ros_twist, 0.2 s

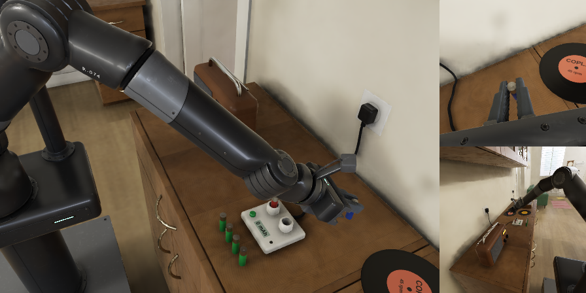R 503 683 93, 18 82 -54, 98 -21 0, 13. Camera 799 241 620, -69 33 -64, 42 91 1

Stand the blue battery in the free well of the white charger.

twist: {linear: {x: -0.084, y: -0.203, z: 0.059}, angular: {x: 0.02, y: -0.01, z: -0.26}}
gripper: {position: 0.000}
